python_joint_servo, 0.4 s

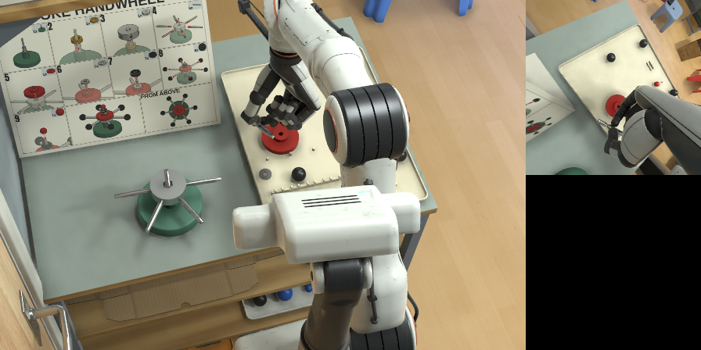R joints 4 23 97 -21 78 46, 585 20 983, -26 60 -76, 16 -75 -65, 0, tips 25 55 154, 26 79 156, 9 63 92, -15 60 82, -31 58 74. Torso joints 540. Base. Camera -352 344 2333, 51 -19 -84, -30 -95 3
arm.servo_j([0.074, 0.396, 1.696, -0.361, 1.365, 0.807])
arm.gripper.move(0.000)
arm.move_thumb(0.025, 0.055, 0.154)
arm.move_index(0.026, 0.079, 0.156)
arm.move_middle(0.009, 0.063, 0.092)
arm.move_ring(-0.015, 0.060, 0.082)
arm.move_little(-0.031, 0.058, 0.074)
torso.move(0.540)
base.move(0.000, 0.000, 0.000)

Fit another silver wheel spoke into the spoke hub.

arm.servo_j([0.015, 0.299, 1.817, -0.229, 1.098, 0.423])
arm.move_thumb(0.025, 0.057, 0.153)
arm.move_index(0.027, 0.077, 0.155)
arm.move_ring(-0.014, 0.060, 0.082)
arm.move_little(-0.030, 0.058, 0.075)
